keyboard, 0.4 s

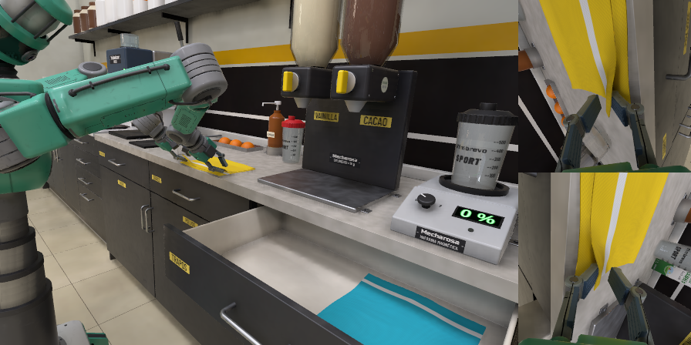R -122 261 1076, 53 67 53, 47 -75 47, 14. L -286 261 1234, 53 67 52, -47 74 -48, 14. Base. Camera 1188, 1 25 97, 100 -4 0

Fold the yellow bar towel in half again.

R> d8 s10 L> a11 w9
